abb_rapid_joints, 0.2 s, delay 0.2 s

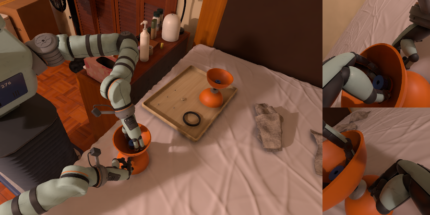R joints 82 33 -55 84 -123 48 -108, 620 111 54, -27 85 -45, 94 13 -33, 0, tips 18 37 67, 14 40 105, 5 37 62. L joints 100 69 -68 110 90 -80 76, 614 146 111, -1 0 -100, -96 27 1, 34, tips 12 -16 105, 18 -63 105, 3 -62 105. Torso joints 81. Base. Camera 837 -127 687, -29 61 -74, 85 52 9
T_ROB_R: MoveAbsJ [82.5,32.5,-54.7,84.2,-122.7,47.7,-108.1], vmax, fine, tool0;
T_ROB_R: g_MoveTo 0.0;
T_ROB_R: Set_thumb [17.7,37.3,67.4];
T_ROB_R: Set_index [14.5,40.1,104.6];
T_ROB_R: Set_middle [4.9,36.7,62.3];
T_ROB_L: MoveAbsJ [100.3,68.9,-67.6,109.9,90.0,-79.6,76.4], vmax, fine, tool0;
T_ROB_L: g_MoveTo 34.4;
T_ROB_L: Set_thumb [12.4,-15.6,104.7];
T_ROB_L: Set_index [18.2,-62.9,105.2];
T_ROB_L: Set_middle [3.0,-62.3,105.3];
Set_torso [80.8];
Set_base [0.0,0.0,0.0];

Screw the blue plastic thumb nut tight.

T_ROB_R: MoveAbsJ [82.4,31.9,-55.1,83.5,-123.0,47.6,-108.0], vmax, fine, tool0;
T_ROB_R: Set_thumb [17.8,36.9,68.3];
T_ROB_R: Set_index [10.6,62.0,107.6];
T_ROB_R: Set_middle [4.9,36.6,62.2];
T_ROB_L: MoveAbsJ [110.2,61.8,-78.0,108.8,94.6,-104.9,125.6], vmax, fine, tool0;
T_ROB_L: g_MoveTo 34.5;
T_ROB_L: Set_middle [3.0,-62.4,105.3];
Set_base [0.0,0.1,0.0];
